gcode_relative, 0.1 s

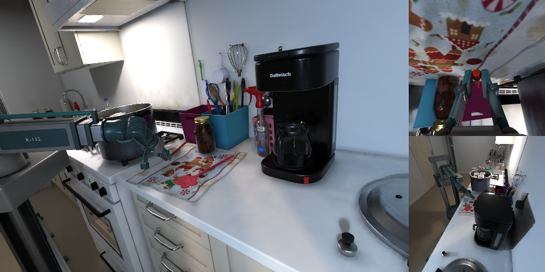R 597 146 61, 24 60 -76, -93 38 1, 16. Camera 774 -732 420, 0 95 -32, 99 -5 -15

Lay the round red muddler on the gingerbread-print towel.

G91 G1 X-0.1 Y-0.1 Z-8.4 A0.0 B0.0 C0.0 S0.0
